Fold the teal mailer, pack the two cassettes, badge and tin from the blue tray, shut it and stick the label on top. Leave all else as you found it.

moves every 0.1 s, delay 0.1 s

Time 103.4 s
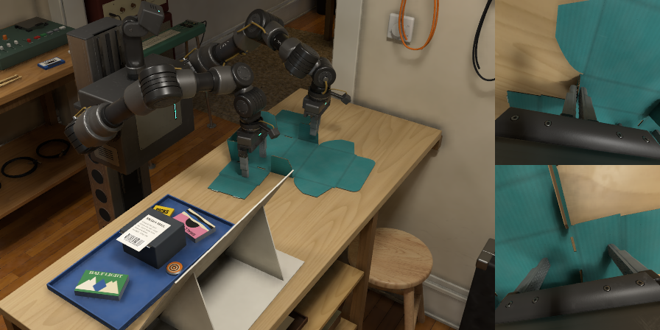C534 R506755627505600498455500411110e444676606 L554747662494600503455500411003e515675709

L501501499500500500497
hold
hold
L501501499500500500504
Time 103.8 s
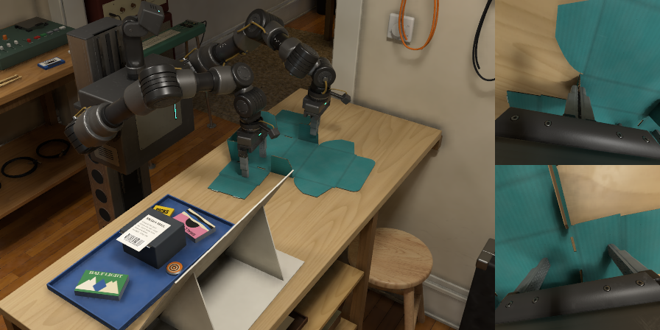C534 R506755627505600498455500411110e444676606 L554747661494600503455500411002e515675709

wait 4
L501500500499500498500
L500499500498500495500
L498496501496500491500
L497495502495500489500
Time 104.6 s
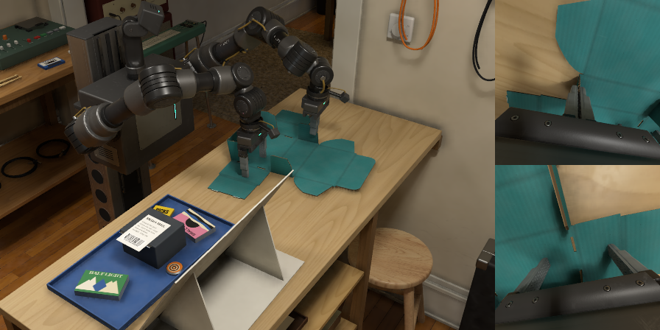C534 R506755627505600498455500411110e444676606 L554746662499600501455500411002e517673715

L496494502494500487500
L495493502493500486500
L494493502493500485500
L493494502493500485500
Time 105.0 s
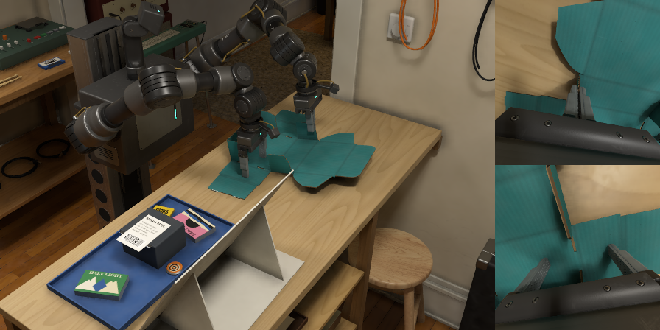C534 R506755627505600498455500411110e444676606 L552743663519598491455500411002e518669730

L493494502493500485500e494489524
L492494503492501484500
L490494503492501483500
L490495503492500483500
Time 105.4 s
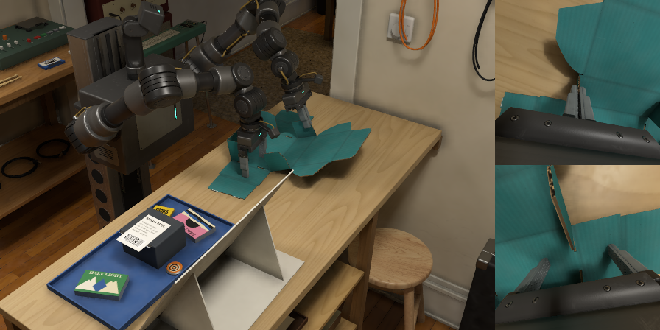C534 R506755627505600498455500411110e444676606 L549741664541589479455500411002e516665739

L490496503493500484500
L491498503494501487500
L490499503496501492500
L489500503
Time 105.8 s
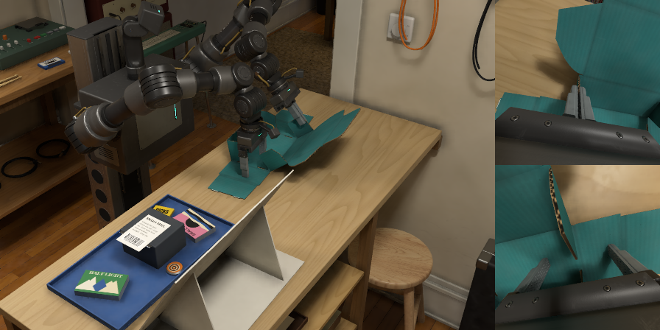C534 R506755627505600498456500410110e444676606 L545739666560575470455500411002e514663741

R501510499 L487501504
L486502504
L485503504501502503504
L485504503
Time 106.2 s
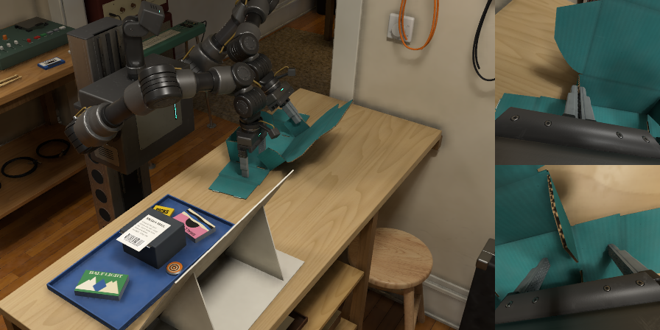C534 R506755627504600498457500410110e444676606 L542739668562572470456500410003e512661741

L485506502502502503500
L485507502502502503504
L489507500
hold
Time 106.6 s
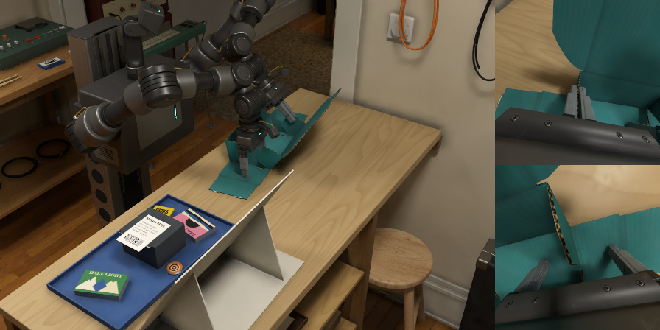C534 R506755627504600498457500410110e444676606 L537740671563571470457500410003e511660741

hold
hold
L498505498
L498503498501500503508
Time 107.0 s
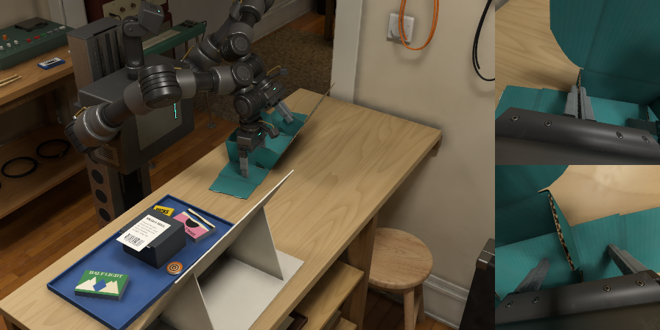C534 R506755627505600498457500410110e444676606 L537740671562572470456500410003e511660741

L499501499501497503500e494495495
L499499499501496503500
L499499499501497502500
L497500500
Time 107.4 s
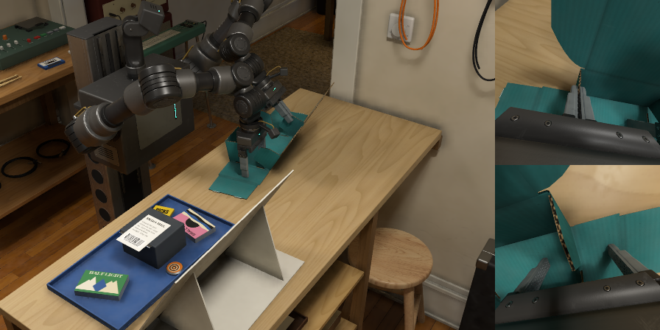C534 R506755627505600498457500410110e444676606 L537740671562574473460500408003e509658739

L495501502
L493502502500500500500
L492503502
L492503502
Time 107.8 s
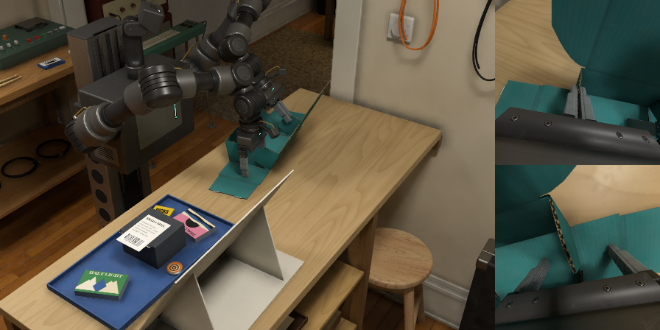C534 R506755628504600498457500410110e444676606 L535740672563573473461500408003e508657738

L491503502500501501500
L492504501
L493504501
L494504500
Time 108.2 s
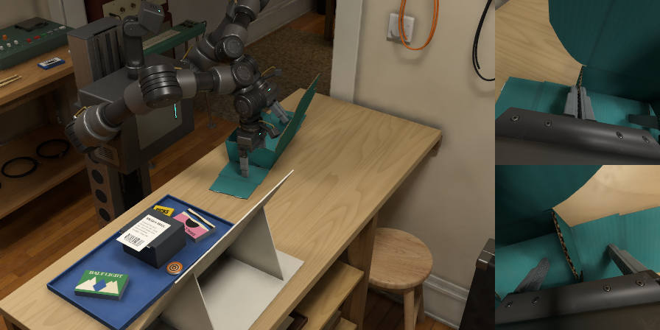C534 R506755628504600498457500410110e444676606 L532741673564572473461500408003e507657737

L495504499
L496503499
hold
hold
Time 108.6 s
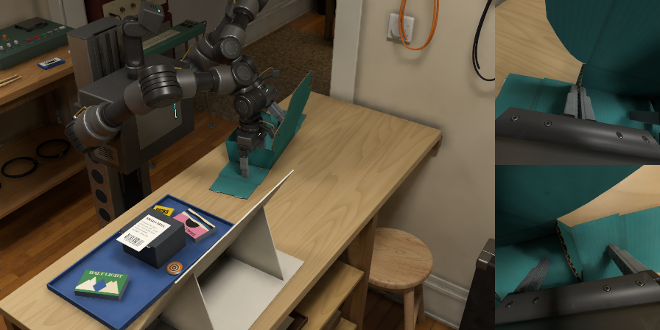C534 R506755628504600498457500410110e444676606 L531742673564572473461500408003e506657737

hold
L497504499
L495506500
L495508500
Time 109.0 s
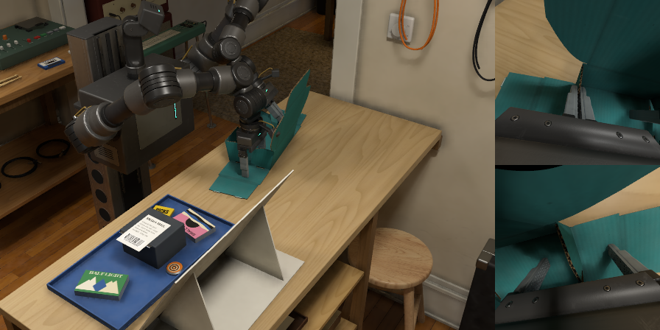C534 R506755628505600498457500410110e444676606 L530743674564572473461500408003e506657736

L496508499
hold
hold
L500505498
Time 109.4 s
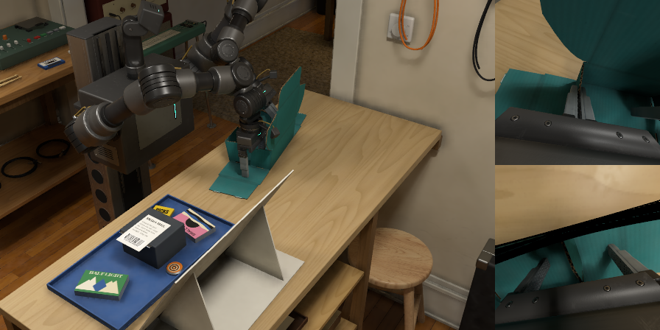C534 R506755628505600498457500410110e444676606 L529744674564572473461500408003e506657735

hold
hold
hold
R501508499500499500490
R501506500500496500473e499499500
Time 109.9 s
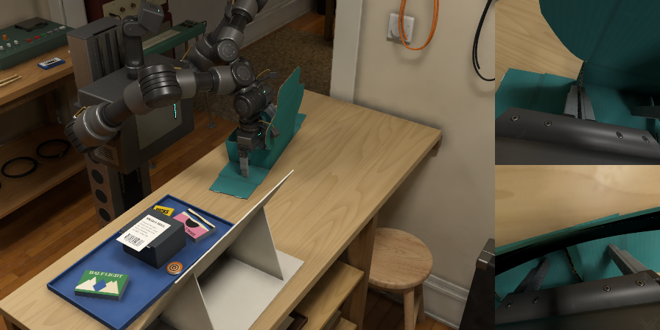C534 R506755628505600498458500409110e444676606 L529744674564572472461500408003e506657735

R501506500500496500500
R501506500500497500500
hold
R501506500500499500482
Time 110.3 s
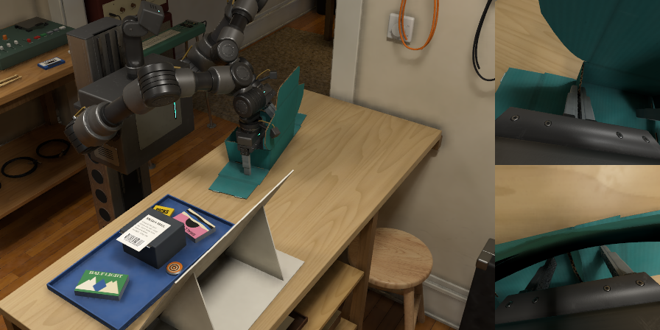C534 R505755627505600498461500408084e444675607 L529744674563572473461500408003e506657735

hold
L502503499501500501500
hold
R501506499500500500482
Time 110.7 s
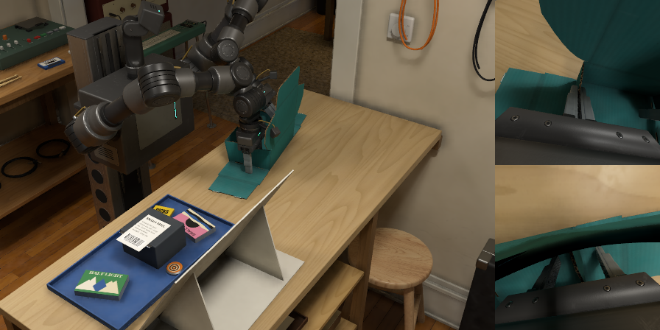C534 R506755628505600498461500408067e443675606 L529744674563573473460500408003e506657735

hold
hold
hold
R501506501500499500482
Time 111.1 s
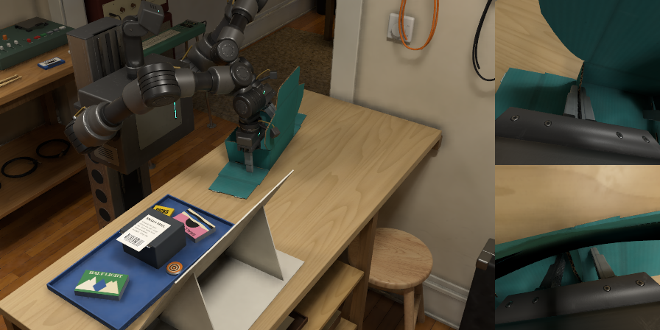C534 R505755627505600498461500408050e443675606 L529744674563573473461500408003e506657735

hold
hold
hold
R501506500500500500482
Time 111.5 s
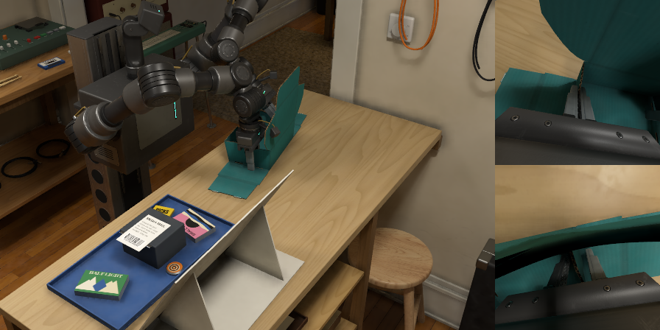C534 R505755628505600498461500408033e443675606 L529744674563573473460500408003e506657735

hold
hold
hold
R501506500500500501485
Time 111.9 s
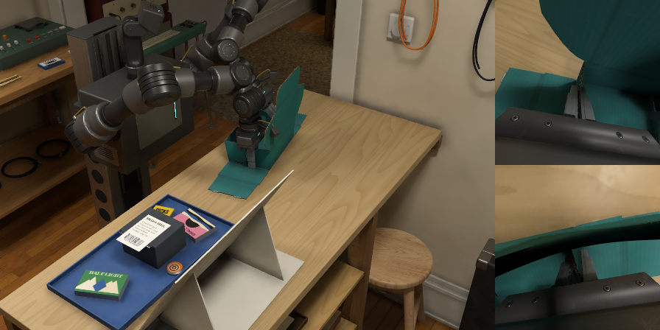C534 R505755628505600498461500408016e443675606 L529744674563573473460500408003e506657735

hold
hold
hold
R502506500500498500500
hold
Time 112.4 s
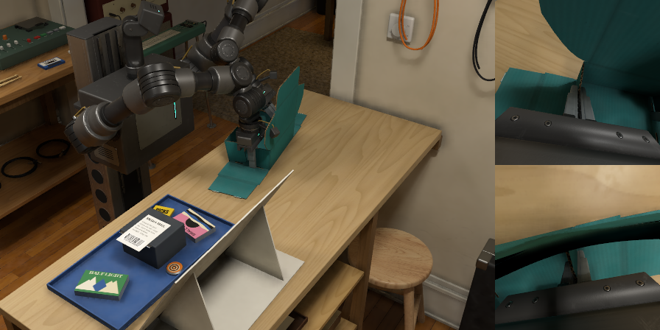C534 R505755627505600498460500408003e443675606 L529744674563572473460500408003e506657735

hold
R502508500
R502510500
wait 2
L502503499501500501515
L502503499501500501506
hold
L502502499
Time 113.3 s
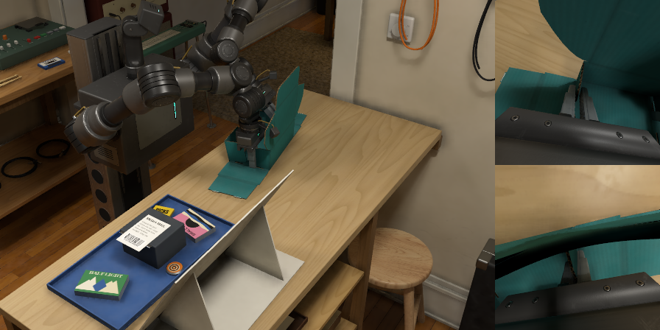C534 R505755627505600498460500408003e443675606 L529745674563573473460500408007e506657735

L502502499500500501509
hold
hold
hold
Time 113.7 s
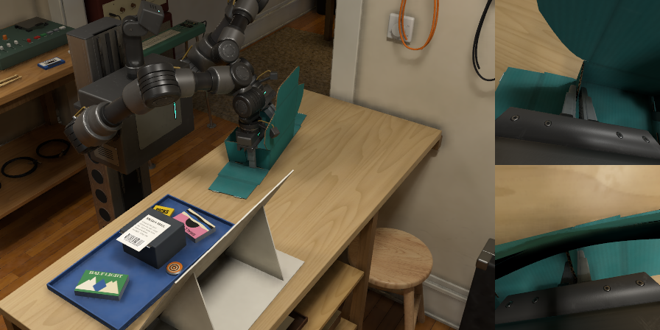C534 R505755627505600498460500408003e443675606 L529745674563573473460500408017e506657735

L501499500501500501505
L498488502503500506500
L494476503505500512505
L492470504506500516500
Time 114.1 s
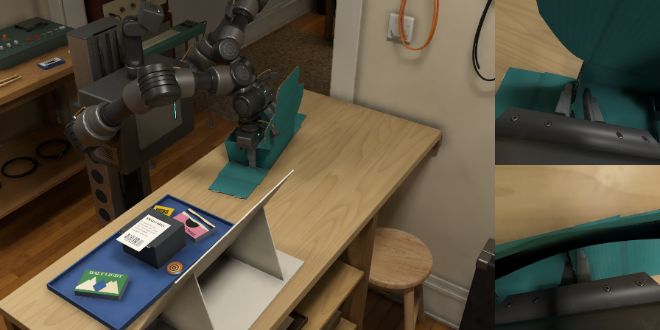C534 R505755627505600498460500408003e443675606 L528741674559577475460501408026e506656741

L492471506506500517512
L498484516505500517500e499501529
L504499529505500516512
L509509537505500516500
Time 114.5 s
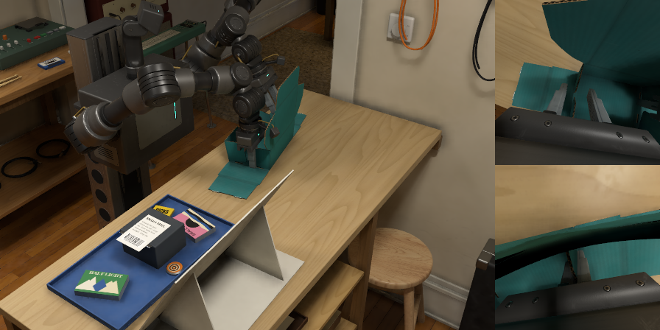C534 R505755627505600498460500408003e444675606 L526732679540590482460499408046e506656753

L510511538505500516510
L510515532504500515500
L509518527504500513510
L509520524504500513500
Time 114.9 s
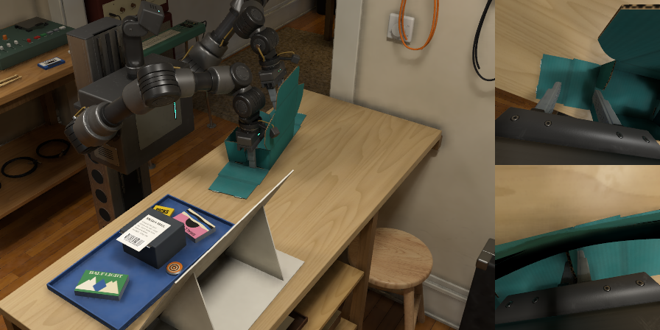C534 R505755627505600498460500408003e443675606 L529737694520597488460497408068e513663764

L509520523504500513510
L508521523503500513500
L507520521503500512500e509513510
L505521513502500508500
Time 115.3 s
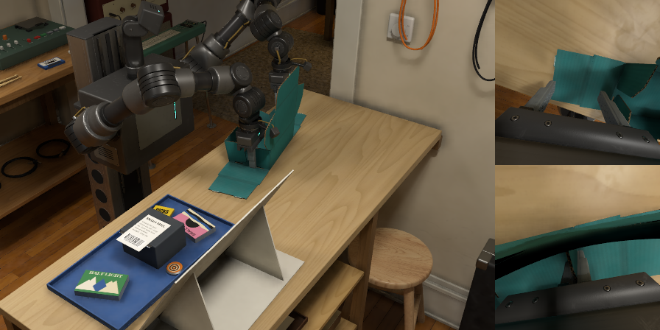C534 R505755627505600498460500408003e443675606 L533745703503600493461495408081e518670769

L503521505
L502515501
hold
hold
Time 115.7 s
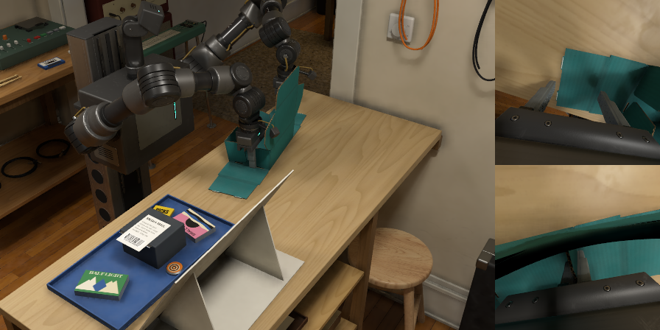C534 R505755627505600498460500408003e443675606 L534751706498600495461495408081e521673770

hold
L501506498
L500511498
L500511498
L501507499
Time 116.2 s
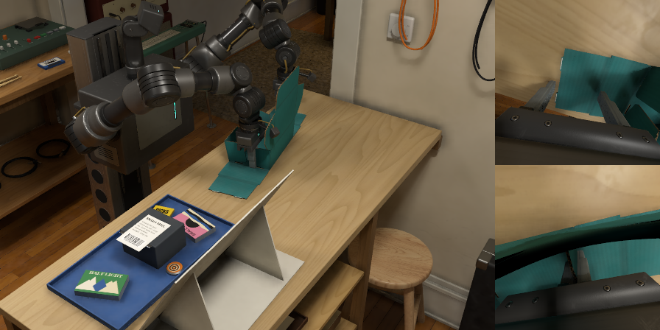C534 R505755627505600498460500408003e443675606 L533754706498600495461495408081e522674770

L501504498
L500502497
L500501497
L500501498
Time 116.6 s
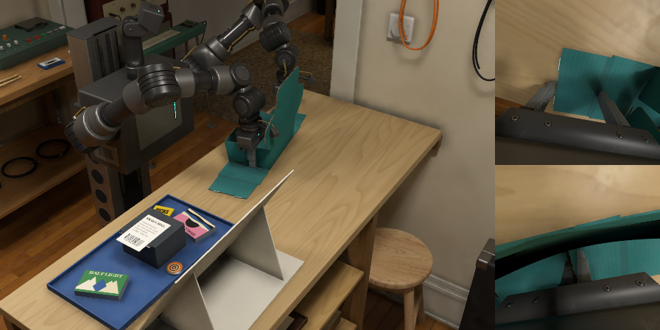C534 R505755627505600498460500408003e443675606 L533755705498600495461495408081e522675769

hold
L501501498
L501501498
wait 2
L501500499502500500500
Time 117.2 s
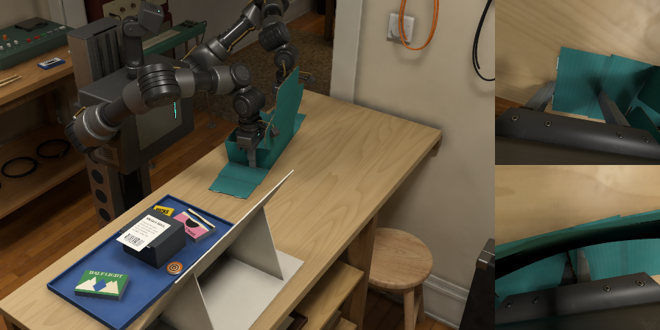C534 R505755627505600498460500408003e443675606 L532755705498600495461495408081e522674769

L501498499504500499500
L501497498505500498500
L501497498504500499500
L501497498
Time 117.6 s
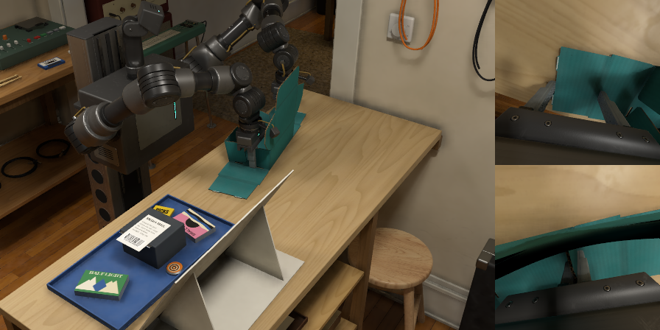C534 R505755627505600498460500408003e443675606 L532754705501600501461501408081e521672764

L501496498499501501500
L501494498495501501500
L501493497493500502500
L501492496491500504500
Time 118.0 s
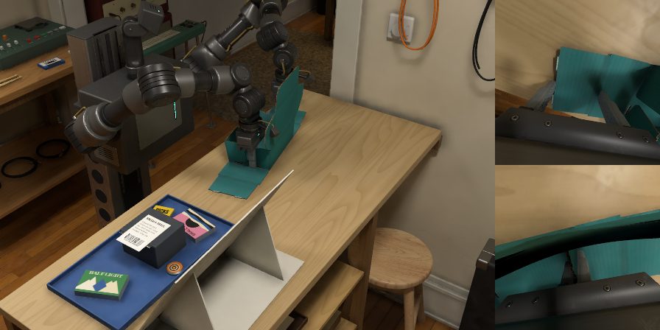C534 R505755627505600498460500408003e443675606 L532752704500600498461498408081e521672768

L500491496489500505500
L500490495488500505500
L500490495487501505500
L501491495487501505500e504520526
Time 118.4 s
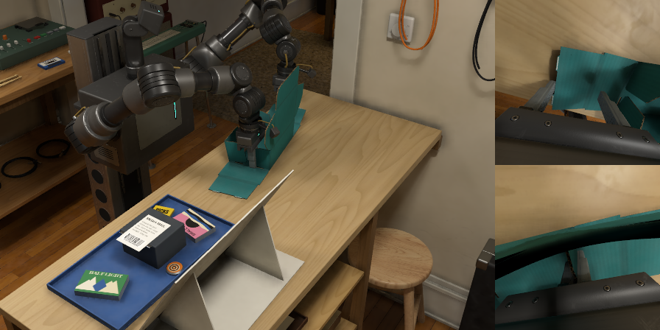C534 R505755627505600498460500408003e443675606 L532748704493599485462483409081e521677777

L501492496488500504500
L501496497492500503500
hold
hold
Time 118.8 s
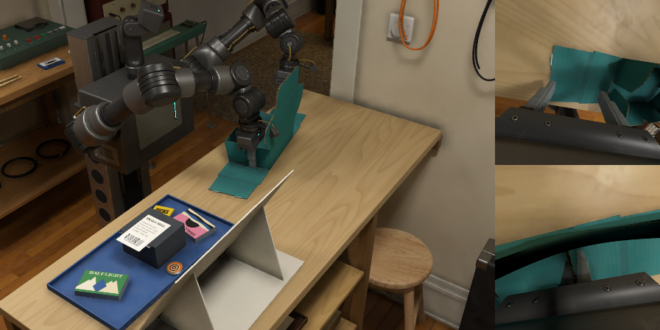C534 R505755627505600498460500408003e443675606 L532745703488595472462469413081e522682783

hold
hold
L503507502506500498500
L504513505511500496500
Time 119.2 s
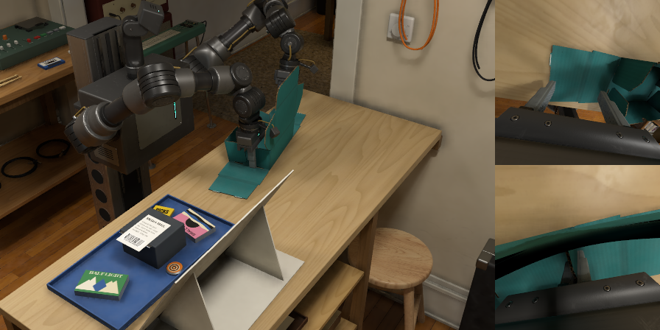C534 R505755627505600498460500408003e443675606 L532746703489596474462472412081e522681782

L504516506514500495500
L504516507514500495500
L503517504511500496500
L502516501508500497500
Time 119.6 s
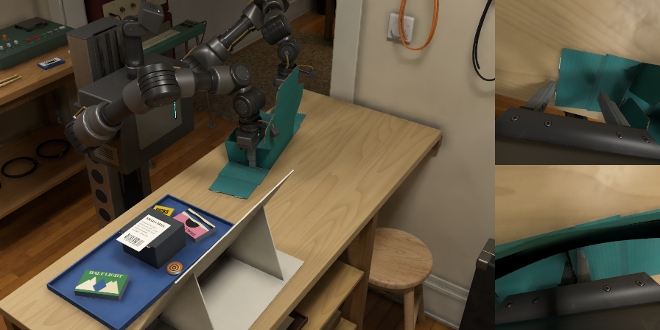C534 R505755627505600498460500408003e443675606 L533752706496600491461491409081e523677773

L501512499
L501507498502500499500
L501504498
L501503498
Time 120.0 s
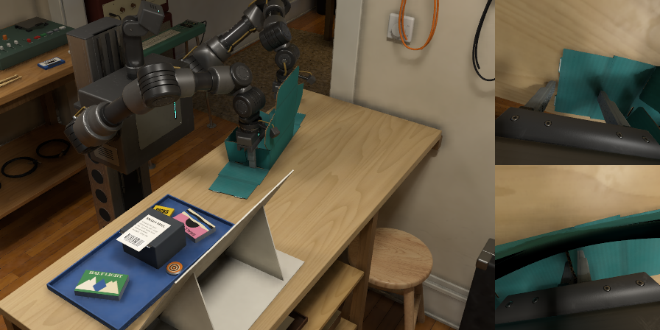C534 R505755627505600498460500408003e443675606 L533755706499600495460495408081e524677770

L501502497
L500502496
L500502496
L500502497
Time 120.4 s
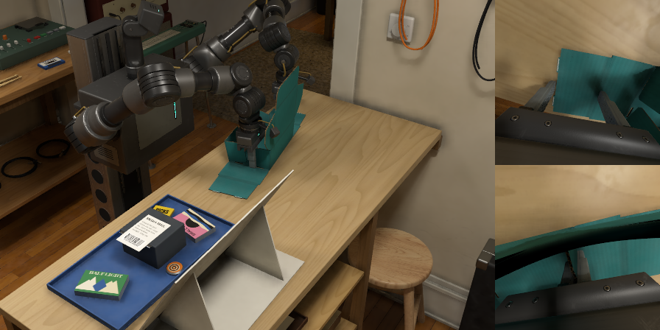C534 R505755627505600498460500408003e443675606 L533755705499600496460496408081e524676769

hold
L501502497
L501502497
hold
L501502497499500501500
hold
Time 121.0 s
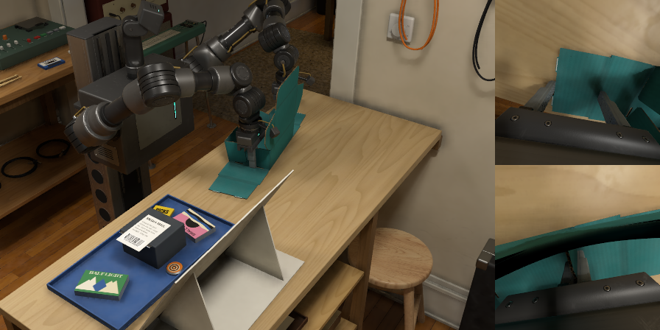C534 R505755627505600498460500408003e443675606 L532755705499600496460496408081e524676768

hold
L500503497
hold
L500504497
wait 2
L500502497
L500501497
L501500497
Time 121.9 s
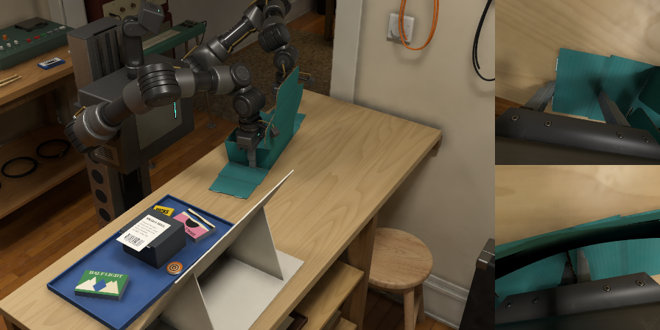C534 R505755627505600498460500408003e443675606 L532755705499600497460497408081e524676768

L501499497
hold
L501499497
L501498497
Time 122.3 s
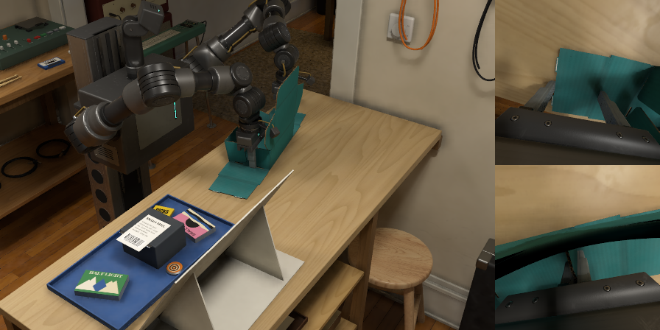C534 R505755627505600498460500408003e443675606 L532755705499600496461496408081e524676768

L501497497
L501497497
L500497497
L501497497
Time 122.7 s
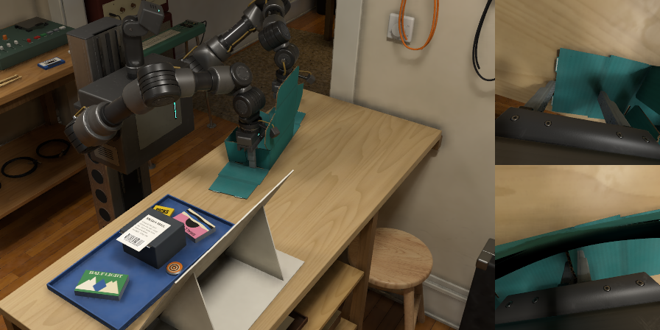C534 R505755627505600498460500408003e443675606 L532753704498600496461496408081e524676768

L501497497
L501497496
L501497496
hold
